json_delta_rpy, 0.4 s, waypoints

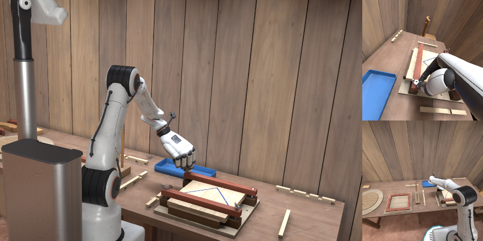R 663 -44 116, 30 -8 -95, -27 -96 0, 0, tips 23 58 176, 24 78 178, 9 64 89, -14 61 79, -32 59 72. Base. Camera -825 -661 790, 88 39 -27, 42 -91 6

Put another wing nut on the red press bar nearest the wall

{"arm": {"position": {"x": 0.8, "y": 1.1, "z": 8.2}, "rotation": {"roll": 0.3, "pitch": 0.4, "yaw": -1.8}, "thumb": {"thumb_x": 3.0, "thumb_y": 16.0, "thumb_z": -5.5}, "index": {"index_x": 2.4, "index_y": -17.2, "index_z": -7.0}, "middle": {"middle_x": -0.1, "middle_y": 0.0, "middle_z": -0.1}, "ring": {"ring_x": -0.5, "ring_y": -0.3, "ring_z": 0.3}, "little": {"little_x": 0.5, "little_y": 0.0, "little_z": -0.1}}, "base": {"forward": -0.1, "left": -0.1, "turn_left": 0.0}}
